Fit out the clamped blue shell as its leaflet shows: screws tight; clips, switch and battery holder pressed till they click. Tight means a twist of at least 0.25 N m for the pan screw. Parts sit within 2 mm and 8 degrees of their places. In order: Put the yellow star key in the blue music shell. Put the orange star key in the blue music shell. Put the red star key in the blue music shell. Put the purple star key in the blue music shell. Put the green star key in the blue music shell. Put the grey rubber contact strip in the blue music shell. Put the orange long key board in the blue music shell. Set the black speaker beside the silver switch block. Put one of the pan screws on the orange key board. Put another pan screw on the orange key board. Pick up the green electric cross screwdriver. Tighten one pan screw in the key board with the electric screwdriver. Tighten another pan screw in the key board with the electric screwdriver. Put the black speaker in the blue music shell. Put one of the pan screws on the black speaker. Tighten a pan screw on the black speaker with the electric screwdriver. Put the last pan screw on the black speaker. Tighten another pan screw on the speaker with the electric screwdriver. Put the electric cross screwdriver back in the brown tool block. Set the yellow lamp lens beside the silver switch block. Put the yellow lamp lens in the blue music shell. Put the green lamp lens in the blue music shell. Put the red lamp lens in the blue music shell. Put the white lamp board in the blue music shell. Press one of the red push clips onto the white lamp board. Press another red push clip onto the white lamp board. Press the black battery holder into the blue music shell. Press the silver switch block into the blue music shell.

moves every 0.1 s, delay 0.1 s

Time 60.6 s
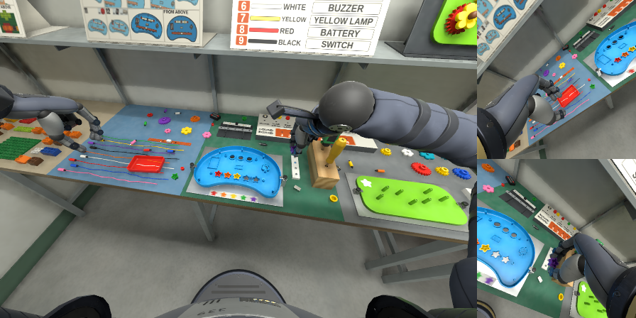C549 R534586331500600500516500599017t515529624i524560626m506562626r490541561l478540555e607554296 L409568320500600500476500403025t516474625i524433625m507433626r490460566l479461560e360551236 E500549

R460532504
R468540503
R476546502
R484546501
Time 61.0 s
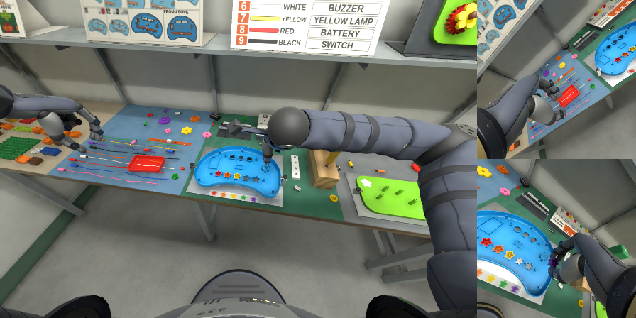C549 R520598332500600500516500599017t515529624i524560626m506562626r490541561l478540555e596559304 L409568320500600500476500403025t516474625i524433625m507433626r490460566l479461560e360551236 E500549

R491542501e492520501
R496534501
R499525500
R500517500
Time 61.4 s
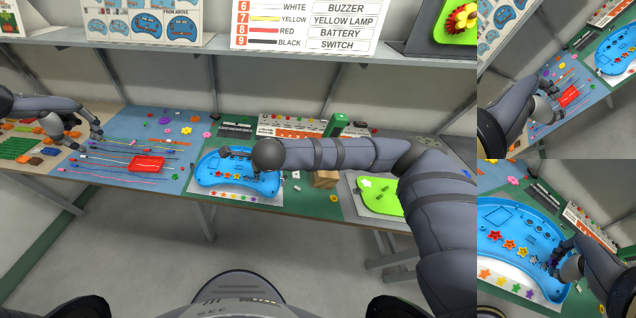C549 R515618333500600500516500599017t515529624i524560626m506562626r490541561l478540555e592569304 L409568320500600500475500403025t516474625i524433625m507433626r490460566l479461560e360551236 E500549

R500510500
R500505500
hold
hold
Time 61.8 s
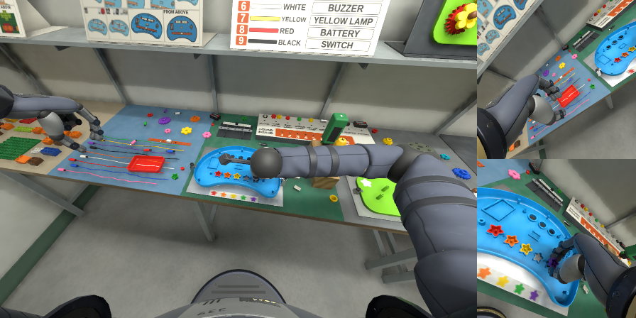C549 R514622333500600500516500599017t515529624i524560626m506562626r490541561l478540555e592571304 L409568320500600500475500403025t516474625i524433625m507433626r490460566l479461560e360551236 E500549

hold
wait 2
R500500500498500496500
R499501501497500492500
R499501501496499491500
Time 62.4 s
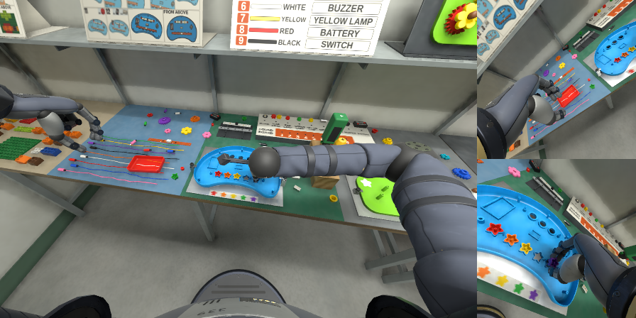C549 R515622333505600498516501599017t515529624i524560626m506562626r490541561l478540555e589570306 L409568320500600500476500403025t516474625i524433625m507433626r490460566l479461560e360551236 E500549

R499501501496499491500
R499502501496499491500
R499502501496499491500
R499501501498500494500
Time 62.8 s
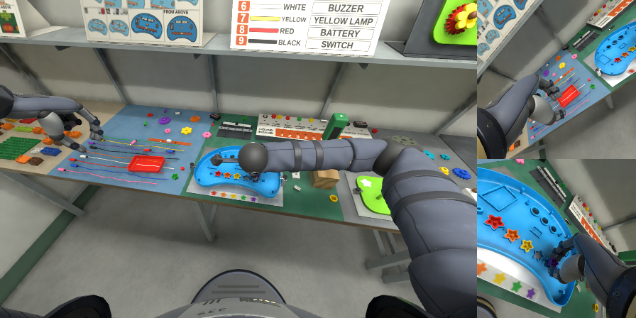C549 R515623333517598493515505599017t515529624i524560626m506562626r490541561l478540555e585569308 L409568320500600500476500403025t516474625i524433625m507433626r490460566l479461560e360551236 E500549

hold
R500499500500500500500
R501499499
hold
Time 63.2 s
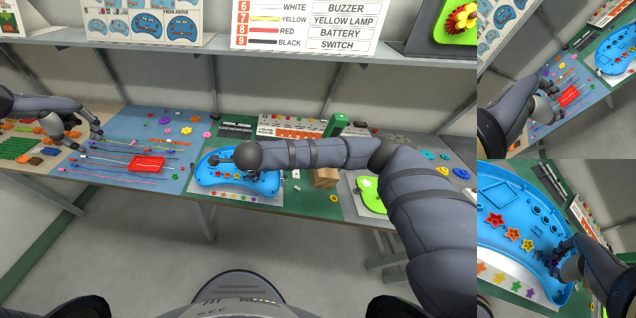C549 R515622333520598491515506599017t515529624i524560626m506562626r490541561l478540555e582569309 L409568320500600500475500403025t516474625i524433625m507433626r490460566l479461560e360551236 E500549

hold
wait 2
R500501500
R499501500
R499502500e498497501
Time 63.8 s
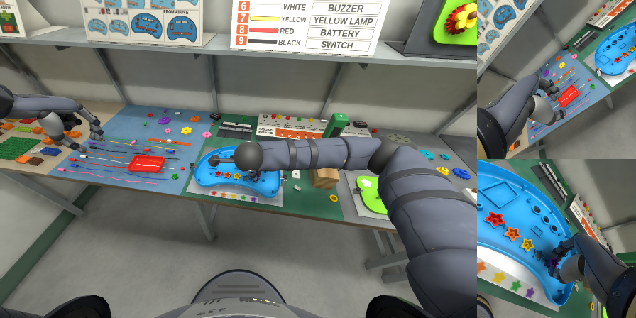C549 R514623333520598491515506599017t515529624i524560626m506562626r490541561l478540555e582569309 L409568320500600500475500403025t516474625i524433625m507433626r490460566l479461560e360551236 E500549

R499502500
R500501500
hold
hold
hold
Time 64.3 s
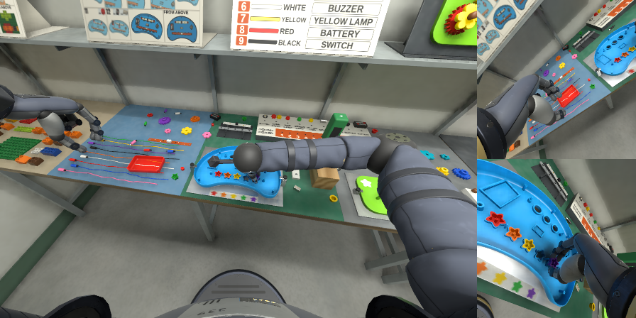C549 R514624333520598491515506599017t515529624i524560626m506562626r490541561l478540555e582568309 L409568320500600500475500403025t516474625i524433625m507433626r490460566l479461560e360551236 E500549

hold
Rt500503500i500499500 Lt499501500i500498500m500498500
Rt499500500i500499500m500499500
Rt500499500i500502500m500502500
Rt500497500i500503500m500503500
Rt501497500i500504500m500504500
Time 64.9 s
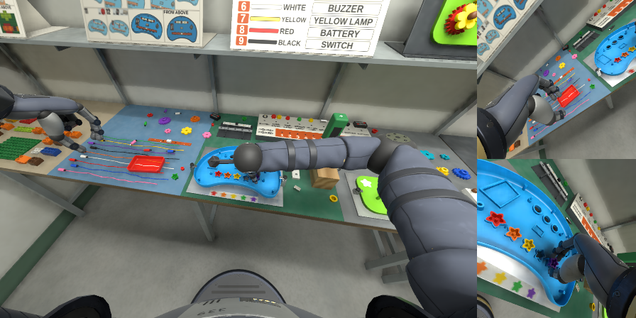C549 R514624333520598491515506599020t514528625i524561626m506563626r490541561l478540555e582569309 L409568320500600500475500403028t515474625i524432625m507431626r490460566l479461560e360551236 E500549

Ri500504500m500504500
Rt500500499i500504500m500502500r500500502l500500502
Rt500501500r500499503l501499503
hold
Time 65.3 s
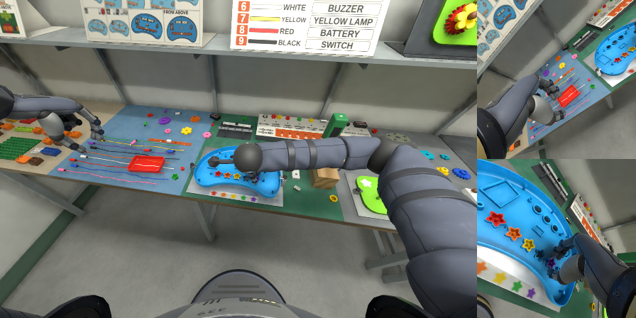C549 R514624333520598491515506599026t515526624i524566626m506567626r490541562l478540556e582569309 L409568320500600500475500403028t515475625i524431625m507431626r490460566l479461560e360551236 E500549

Ri500500499r500500502l500499503
R500496500r500500502l500500502 L502503501
R500490499 L505508503500501500500
R504482499500498501500 L509516507500502500500
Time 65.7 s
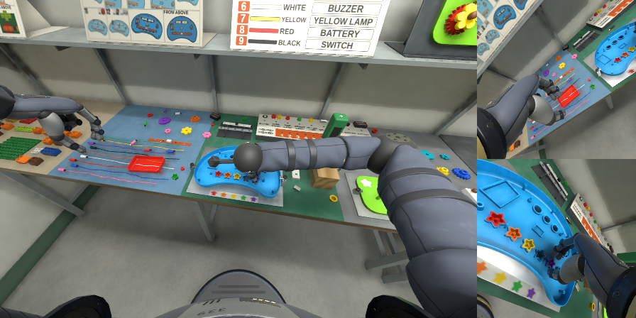C549 R514622333520598491515506599026t515526625i524567625m506567626r490540565l479539559e582568309 L409569320500600500475500403028t515475625i524431625m507431626r490460566l479461560e360551237 E500549

R511474498501495503500r500500501 L514525510500503500500
R522468498501492504500 L519532513500504500500
R533465498502490505500 L523537515500505500500
R541464497502489506500 L524540516500505500500
